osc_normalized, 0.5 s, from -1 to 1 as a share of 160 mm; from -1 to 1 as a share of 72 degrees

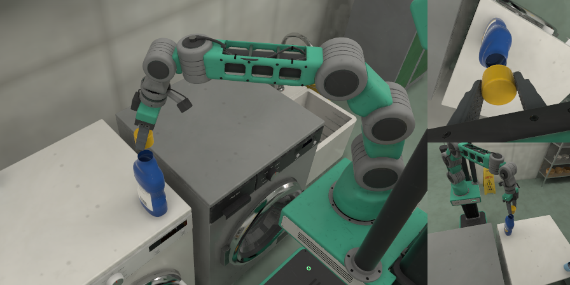R 516 383 313, 21 18 -96, -64 76 0, 49. Camera -147 736 1074, 51 -46 -73, -66 -75 1

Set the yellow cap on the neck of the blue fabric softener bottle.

[0.017, 0.013, -0.068, 0.000, 0.000, 0.000, 0.48]
